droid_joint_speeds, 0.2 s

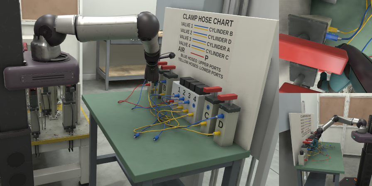R joints 33 83 67 87 96 -36 -6, 664 175 989, 53 76 -37, -13 -36 -92, 14, tips 18 27 107, 17 67 108, 6 44 74, -10 40 65, -21 39 57. Torso joints 847. Base. Camera -162 -1027 1393, 49 81 -33, 86 -50 7

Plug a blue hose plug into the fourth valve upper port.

[0.33, -0.33, -0.10, 0.78, -0.34, 0.19, 0.60, 0.88, -0.001, 0.011, -0.001, 0.000, 0.000, 0.000, 0.000, 0.000, 0.000, 0.000, -0.001, 0.006, -0.001, 0.000, 0.006, 0.000, 0.000, 0.000, 0.00]
